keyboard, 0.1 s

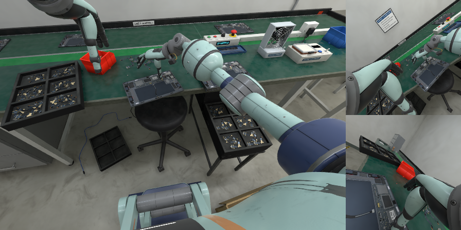R -114 432 602, -27 96 10, -90 -29 32, 96, tips 15 -13 123, 21 106 124, 4 106 125, -13 107 122. L -181 193 340, 0 100 0, 17 0 -99, 96, tips 15 12 123, 21 -106 124, 4 -106 125, -13 -107 122. Camera 467, 0 80 61, 100 0 0

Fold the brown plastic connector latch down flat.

R> r3
